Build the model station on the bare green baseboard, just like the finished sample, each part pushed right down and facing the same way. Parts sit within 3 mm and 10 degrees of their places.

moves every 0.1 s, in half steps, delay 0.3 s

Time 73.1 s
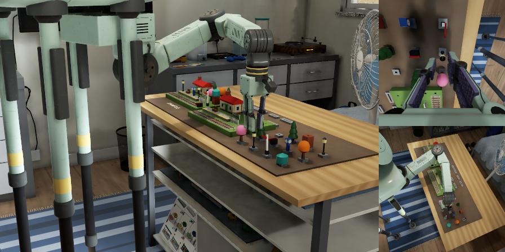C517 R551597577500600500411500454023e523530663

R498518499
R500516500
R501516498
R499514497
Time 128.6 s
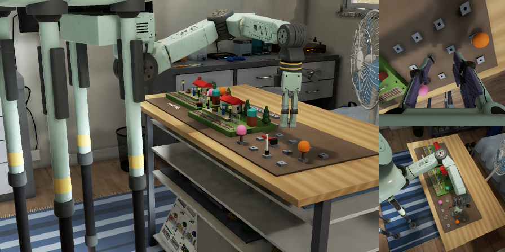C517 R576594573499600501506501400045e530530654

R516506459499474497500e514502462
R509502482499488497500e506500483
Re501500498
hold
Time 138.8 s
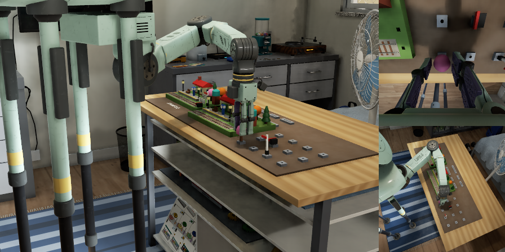C517 R543605592500600500546500411038e511536677

R500496500
R500478500
R502458505
R506442534
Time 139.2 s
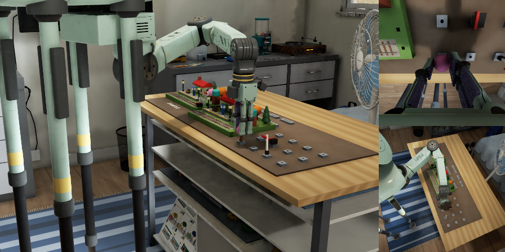C517 R543605592500600500546500411032e511537677

R509436567499498502500
R515442597e423502547
R520448613502498501500e422510544
R522454627502498501500
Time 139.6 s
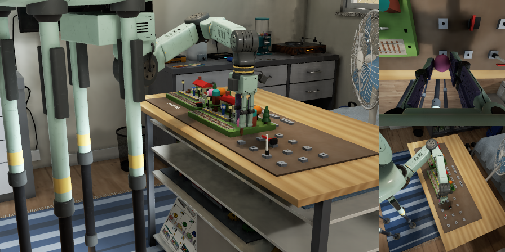C517 R543597595501600500545500411031e508533678

R520466626502498501500
R519486619502498501500
R517508605
R510544570503498499500
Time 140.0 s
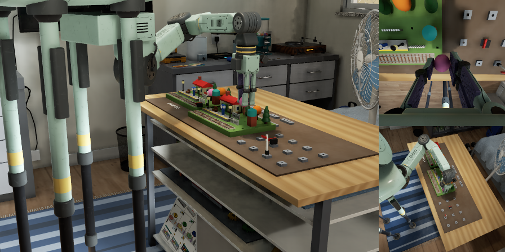C517 R547585620500600499547499412031e487536690

R503570530
R500568509
R501552503500500500500
R501532503
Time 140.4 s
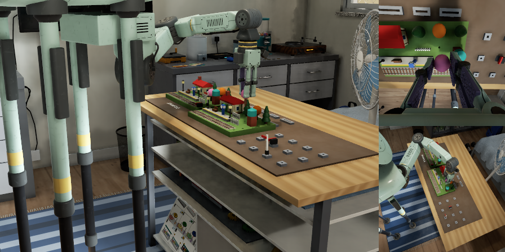C517 R550587638500600499548500412031e480540693

R500516500
R500506500
hold
R500500500
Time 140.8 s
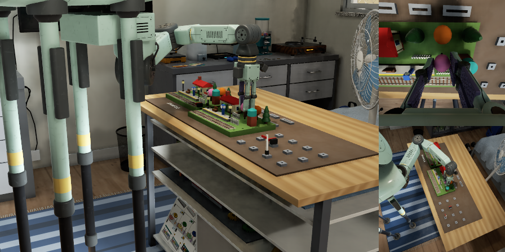C517 R550599639500600500548500413031e479545694

hold
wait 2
R500502500e502508501
R500506500
R499510502
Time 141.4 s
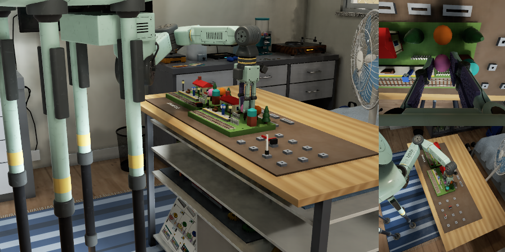C517 R550599639500600500548500413031e479545694

R499512502
R500512500
R500512500
R498510499
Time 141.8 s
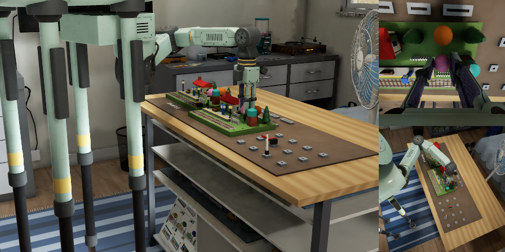C517 R550601639500600500548500413031e479546695

hold
hold
hold
R500500500500500500500
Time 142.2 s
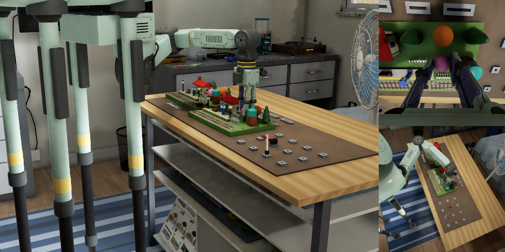C517 R550602639500600500548500413031e479547695

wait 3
R500500500500500500515
R500500500500500500509
hold
hold
R502494501
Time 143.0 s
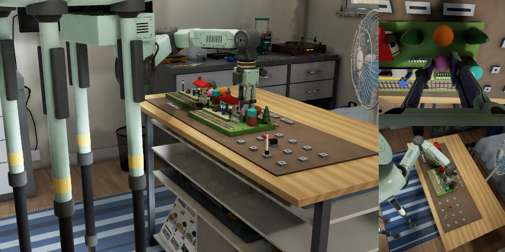C517 R550602639500600500548500413035e479547695

R502480501
R503460499499500502500
R503442495
R505440480500500500488
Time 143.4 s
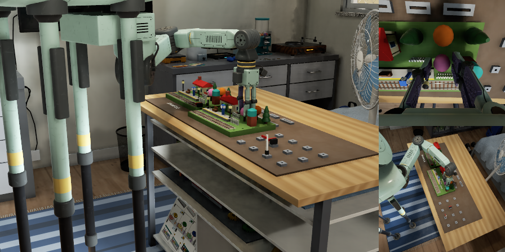C517 R550602640500600500549500413040e479547695

R514458449
R520486419500502500500
R529506401
R533514393500502500500
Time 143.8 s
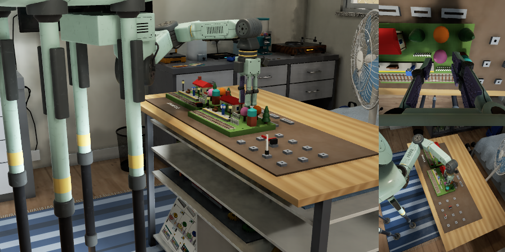C517 R551591638500600500549500413040e480541693

R537520389500502500500e602496448
R537524389e600504442
R534530390498502499500
R531536393498502499500
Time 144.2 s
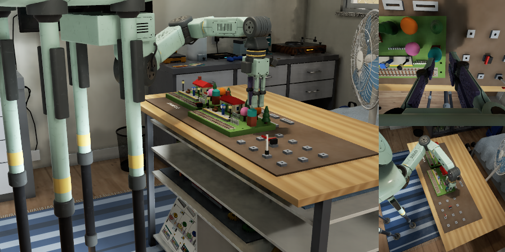C517 R556591619500600500547500412029e497537686

R526542410
R523546431
R515542461
R507534481498502499500
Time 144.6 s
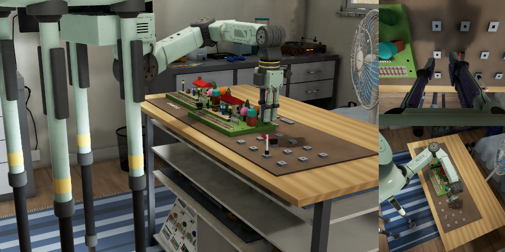C517 R563597596499600501546501411029e517538673

R502518496
hold
hold
hold
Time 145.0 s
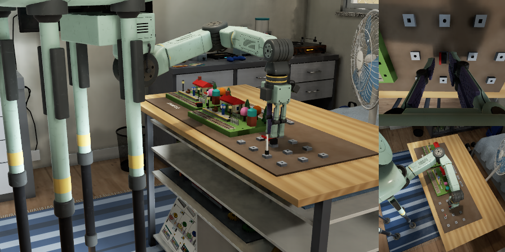C517 R567605586499600500546501411029e525541666

hold
R500506500
R501514498
R501518498
R502516501
